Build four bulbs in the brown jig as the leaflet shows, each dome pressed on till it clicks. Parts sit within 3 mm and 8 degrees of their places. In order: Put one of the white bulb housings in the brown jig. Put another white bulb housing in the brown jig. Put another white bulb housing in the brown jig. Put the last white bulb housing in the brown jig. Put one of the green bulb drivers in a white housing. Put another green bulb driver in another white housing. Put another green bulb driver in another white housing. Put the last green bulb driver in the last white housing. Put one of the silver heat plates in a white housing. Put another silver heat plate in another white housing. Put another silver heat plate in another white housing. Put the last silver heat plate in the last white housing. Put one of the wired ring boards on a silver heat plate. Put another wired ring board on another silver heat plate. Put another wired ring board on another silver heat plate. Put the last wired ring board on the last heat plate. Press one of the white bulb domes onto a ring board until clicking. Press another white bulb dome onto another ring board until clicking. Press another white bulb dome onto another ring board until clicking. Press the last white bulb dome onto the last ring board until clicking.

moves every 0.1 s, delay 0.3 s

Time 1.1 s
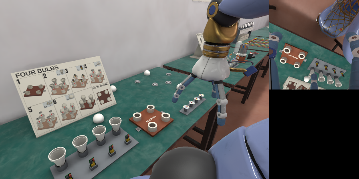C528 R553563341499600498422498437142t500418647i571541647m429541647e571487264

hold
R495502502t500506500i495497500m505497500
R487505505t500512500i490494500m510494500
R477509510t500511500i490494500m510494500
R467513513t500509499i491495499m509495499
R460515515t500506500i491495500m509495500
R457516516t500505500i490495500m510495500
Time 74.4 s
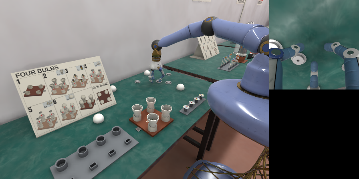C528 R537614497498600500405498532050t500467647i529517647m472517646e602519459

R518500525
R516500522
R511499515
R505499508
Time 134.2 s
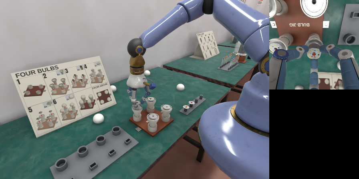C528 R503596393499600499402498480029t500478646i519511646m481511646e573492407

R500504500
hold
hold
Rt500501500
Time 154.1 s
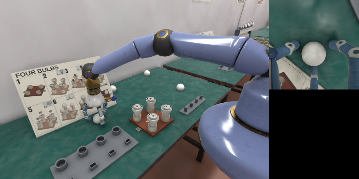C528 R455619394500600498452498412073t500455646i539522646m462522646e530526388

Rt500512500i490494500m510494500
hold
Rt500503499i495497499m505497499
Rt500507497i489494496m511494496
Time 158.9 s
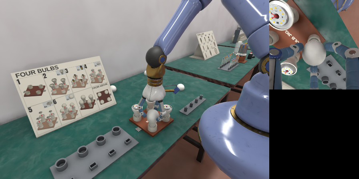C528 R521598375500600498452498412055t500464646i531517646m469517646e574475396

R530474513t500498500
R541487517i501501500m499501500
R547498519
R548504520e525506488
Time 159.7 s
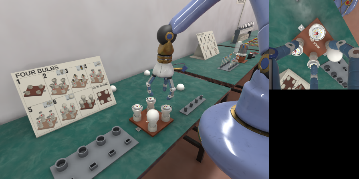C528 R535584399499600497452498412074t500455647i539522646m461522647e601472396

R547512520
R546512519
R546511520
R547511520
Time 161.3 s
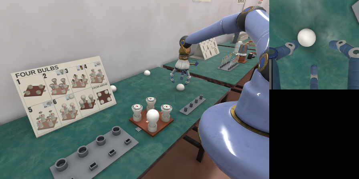C528 R580606476499600497452497412074t500455647i539522646m461522647e618513414

hold
hold
R499506500
R498512498
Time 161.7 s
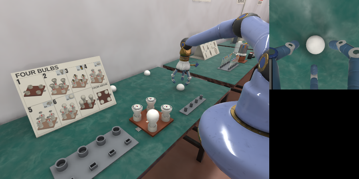C528 R581608479500600498452498412074t500455647i539522646m461522647e618515415

R498516497
R499518498
R500517499
R500513500500500499500
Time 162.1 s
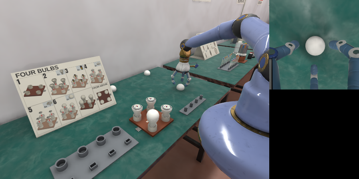C528 R581613478500600498452498412074t500455647i539522646m461522647e618517415

R499507500
R499502500
hold
hold
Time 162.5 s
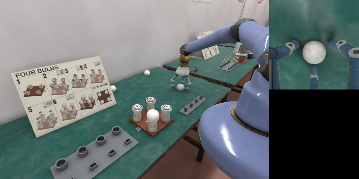C528 R581619478500600498452499412074t500455647i539522646m461522647e617520416

Rt500506500i495497500m505497500
Rt500511500i490494500m510494500
Rt500512500i490494500m511494500
Rt500512500i490494500m511494500
Rt500503499i497498499m503498499
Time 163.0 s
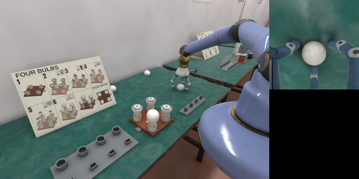C528 R581619478500600498452499412065t500460647i535520647m465520647e617520416

Rt500506498i492495497m508495497
Rt500511496i485491494m514492494
Rt500514496i483490494m517491494
R496497498i484491494m516491494
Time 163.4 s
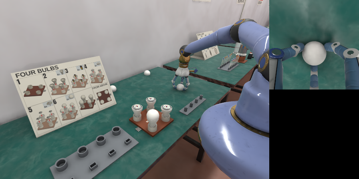C528 R581619478500600498452499412050t500467646i529517646m472516646e617520416

R490491494
R479486488e501476493
R467484483t500512496
R459484479
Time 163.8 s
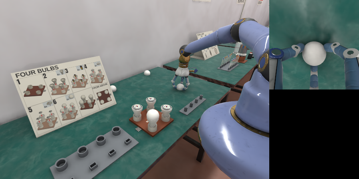C528 R580616474501600499452499412047t500469646i527516646m473515646e618518415

R455484476
R454484475
R453484476
R453483477e487471497
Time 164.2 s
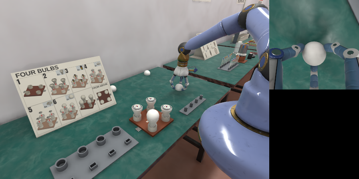C528 R572610458501600499452500412047t500469646i527516646m473515646e620503411

R452483477e484472499
R452483477e484475499
R453483478e484477499
R453484478e482478500
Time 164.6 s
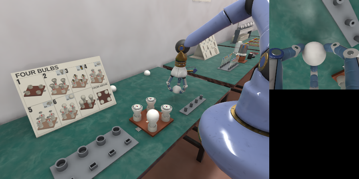C528 R562603437501600499452500412047t500469646i527516646m473515646e617490406

R453484477e480479501
R453483476e479479501
R453483476
R455486478
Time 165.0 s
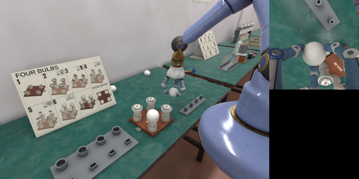C528 R551596417501600499452500412047t500469646i527516646m473515646e610479401

R459491479
R468499484
R482509491
R492512496
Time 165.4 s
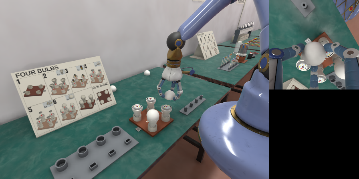C528 R542590397501600499452500412047t500469646i527516646m473515646e601472396

hold
hold
hold
R500506501
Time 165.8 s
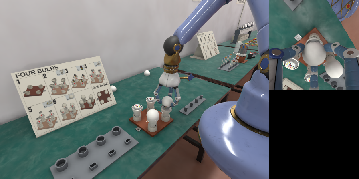C528 R540593392501600498452499412047t500469646i527516646m473515646e596473397

R499513501i485490494m515492494
R499513501
R499509500
R499507500
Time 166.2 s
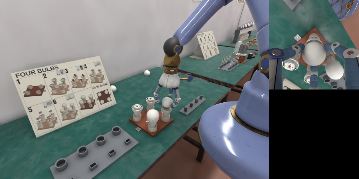C528 R539596392501600498452499412047t500469646i527516646m473515646e595475399

R500507500
R500504500
hold
hold
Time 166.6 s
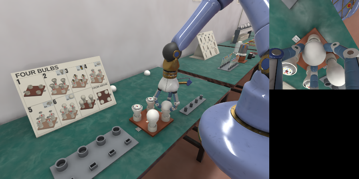C528 R539600392500600498452499412047t500469646i528515646m473516646e593477401

Rt500506498i492496498m508496498
R500501500t500501500i499500500m501500500
Rt500499500i501500500m499500500
R501500500t500498500i501501500m499501500
R501498500t500498500i501501500m498501500
R500495500t500498500i502501500m498501500e498494496
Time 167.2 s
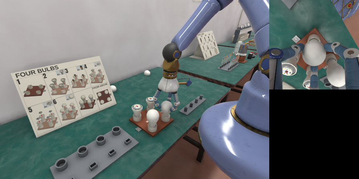C528 R539599392501600498452499412050t500467646i529516646m472517646e593477400

R500489500t500492500i508504500m492504500
R499482499t500490500i509505500m491505500
R500474500
R500470500
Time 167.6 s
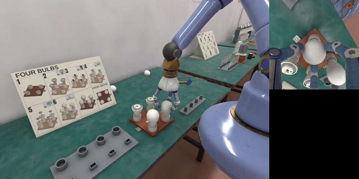C528 R539597392500600498452499412057t500463646i532518646m469518646e594475399

R500474500
R500481501
R500490501
hold
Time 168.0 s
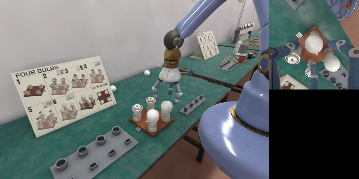C528 R539585392500600499452499412073t500456646i539522646m462522646e600469393

hold
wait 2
B501498499
B503491498
B505480496
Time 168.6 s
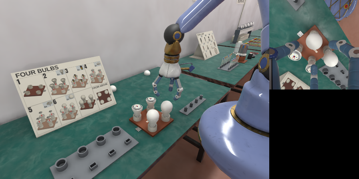C528 R539583392500600498452499412073t500455646i539522646m462522646e601468392

B507470494
B510462493
B512455491
B513449489
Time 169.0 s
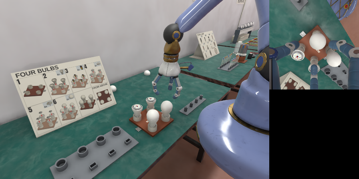C528 R539583399500600499451499413073t500455646i539522646m462522646e601468400

B514445489
B515442489
B515442488
B515444488
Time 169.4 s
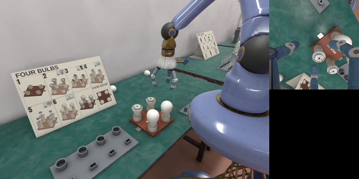C528 R541583423500600498449499414073t500455646i539522646m462522646e603468423

B513448490
B512454491
B510462492
B508470494
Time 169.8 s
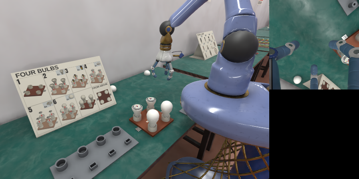C528 R543583451500600498446499416073t500455646i539522646m462522646e605468449

B505479496
B503490498
hold
hold
